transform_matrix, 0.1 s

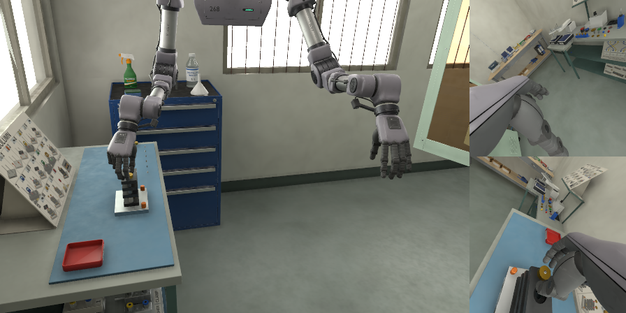R 439 -329 143, -1 0 -100, 99 -14 -1, 36, tips 15 21 124, 23 72 125, 5 71 125, -11 40 66, -27 37 59. L 592 425 269, 0 0 -100, -100 0 0, 96, tips 15 12 123, 26 -105 124, 5 -106 125, -16 -106 122, -40 -102 103. Base. Camera 1528 0 703, -91 2 -41, 0 100 3
right matrix: 0.136 0.991 -0.010 0.439 0.991 -0.137 -0.004 -0.329 -0.005 -0.010 -1.000 0.143; gripper: 0.036; thumb: 0.015 0.021 0.124; index: 0.023 0.072 0.125; middle: 0.005 0.071 0.125; ring: -0.011 0.040 0.066; little: -0.027 0.037 0.059
left matrix: 0.000 -1.000 -0.001 0.592 -1.000 0.000 0.000 0.425 0.000 0.001 -1.000 0.269; gripper: 0.096; thumb: 0.015 0.012 0.123; index: 0.026 -0.105 0.124; middle: 0.005 -0.106 0.125; ring: -0.016 -0.106 0.122; little: -0.040 -0.102 0.103
base: 0.000 0.000 0.000

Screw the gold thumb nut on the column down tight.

right matrix: -0.328 0.945 -0.010 0.439 0.945 0.328 0.011 -0.328 0.014 -0.006 -1.000 0.144; index: 0.023 0.073 0.125; ring: -0.012 0.040 0.066; little: -0.028 0.037 0.059
left matrix: 0.000 -1.000 0.000 0.593 -1.000 0.000 0.000 0.425 0.000 0.000 -1.000 0.269
